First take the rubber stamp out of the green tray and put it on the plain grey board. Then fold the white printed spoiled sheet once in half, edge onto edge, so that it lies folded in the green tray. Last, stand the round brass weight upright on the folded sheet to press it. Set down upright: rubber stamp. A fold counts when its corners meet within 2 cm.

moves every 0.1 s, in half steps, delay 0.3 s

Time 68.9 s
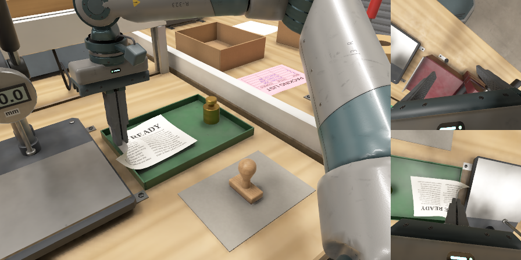C535 R459592371494600496419493442002e549524371 L383546261500600500482500402128e442514210

R510460502
R508462502
R508464502
R508472500
hold
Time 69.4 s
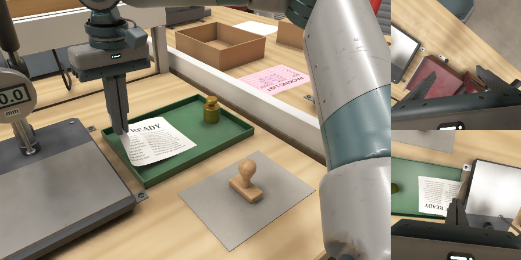C535 R460585372494600496419493442002e549522370 L383546261500600500482500402128e442514210

hold
R502496498
hold
hold
R506478500500500498500
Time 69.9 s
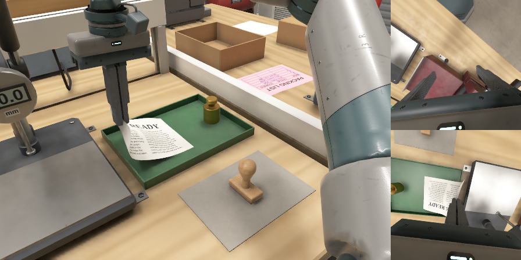C535 R461581372494600496419493442002e550520369 L383546260500600500482500402128e442514210

R510456502
R514430505502500496500
R516416505
R518406507504502496500
R518402507504500496500
R516400505504500496500
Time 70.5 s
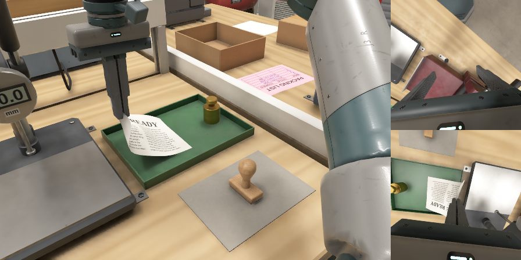C535 R462576373495600496419494442002e550518368 L383546261500600500482500402128e442514210

R514402503504500494500
R510410498504500494500
R506420498
R504446498502500496500
R504468498
